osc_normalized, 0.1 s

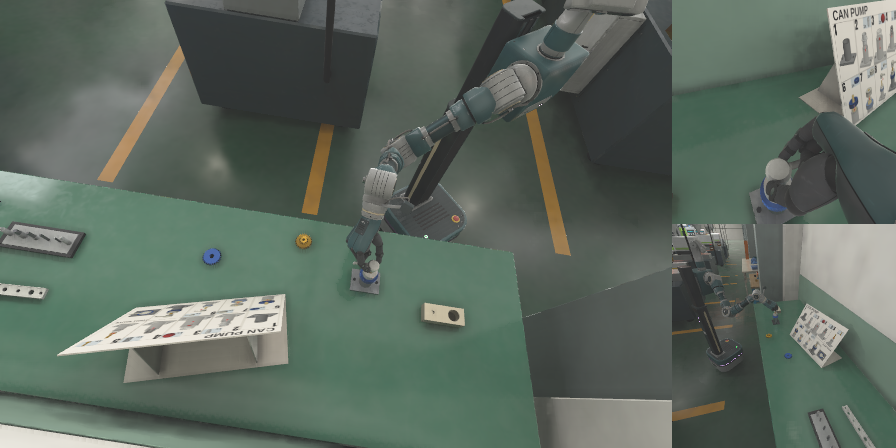R 258 -726 948, 54 9 -84, 15 -99 0, 15, tips 16 25 124, 15 65 125, 7 45 63, -11 43 56, -22 42 51. Base. Camera 431 -1029 1753, -36 31 -88, 53 84 8

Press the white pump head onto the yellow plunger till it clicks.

[0.000, 0.000, 0.000, 0.000, 0.000, 0.000, 1.00, 0.000, 0.000, 0.000, 0.000, 0.000, 0.000, 0.000, 0.000, 0.000, 0.000, 0.000, 0.000, 0.000, 0.000, 0.000, 0.000, 0.000, 0.000]
